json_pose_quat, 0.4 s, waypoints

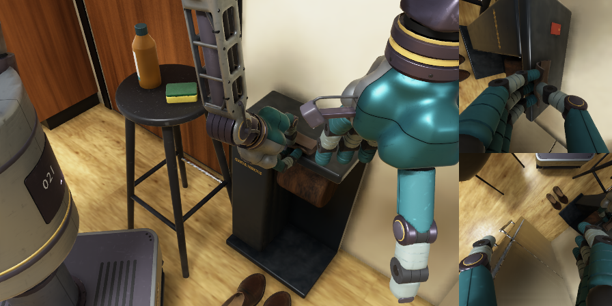R 740 -271 344, 0 0 -100, 0 100 0, 202, tips 0 -119 232, 37 116 235, 0 116 235, -37 116 235. L 743 208 36, 52 52 -67, 48 47 74, 1, tips 0 15 232, 37 -2 233, 0 -15 236, -37 -7 233. Camera 510 -606 781, 6 73 -68, 100 -9 -1
{"right": {"position": [0.740, -0.271, 0.344], "rotation": [0.001, 0.000, -1.000, 0.000], "gripper": 0.202, "thumb": [0.000, -0.119, 0.232], "index": [0.037, 0.116, 0.235], "middle": [0.000, 0.116, 0.235], "ring": [-0.037, 0.116, 0.235]}, "left": {"position": [0.743, 0.208, 0.036], "rotation": [0.154, 0.352, 0.845, 0.373], "gripper": 0.001, "thumb": [0.000, 0.015, 0.232], "index": [0.037, -0.002, 0.233], "middle": [0.000, -0.015, 0.236], "ring": [-0.037, -0.007, 0.233]}}

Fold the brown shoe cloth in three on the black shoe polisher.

{"right": {"rotation": [0.000, 0.000, -1.000, 0.000]}, "left": {"position": [0.746, 0.212, 0.043], "rotation": [0.125, 0.364, 0.872, 0.302], "gripper": 0.000, "thumb": [0.000, 0.008, 0.229], "index": [0.037, -0.002, 0.234], "middle": [0.000, -0.006, 0.233], "ring": [-0.037, -0.006, 0.233]}}
